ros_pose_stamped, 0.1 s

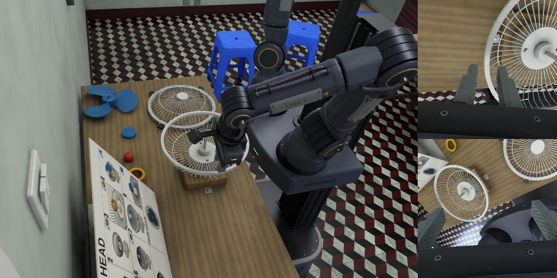R 361 -195 1238, 14 36 -92, -48 -79 -38, 110. L 375 229 997, 0 -18 -98, -3 -98 18, 24. Base. Camera 623 794 1678, -25 -67 -70, -96 27 9
right_pose: {position: {x: 0.3610, y: -0.1948, z: 1.2382}, orientation: {x: -0.946, y: 0.258, z: -0.019, w: 0.194}}
right_gripper: {position: 0.1100}
left_pose: {position: {x: 0.3752, y: 0.2292, z: 0.9970}, orientation: {x: 0.996, y: -0.014, z: 0.003, w: 0.093}}
left_gripper: {position: 0.0242}
base: {forward: 0.0000, left: 0.0000, turn_left: 0.000}

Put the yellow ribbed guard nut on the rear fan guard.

right_pose: {position: {x: 0.4229, y: -0.2291, z: 1.2043}, orientation: {x: -0.949, y: 0.231, z: -0.019, w: 0.212}}
left_pose: {position: {x: 0.3759, y: 0.2291, z: 0.9967}, orientation: {x: 0.996, y: -0.014, z: 0.003, w: 0.093}}
base: {forward: 0.0001, left: 0.0001, turn_left: 0.001}
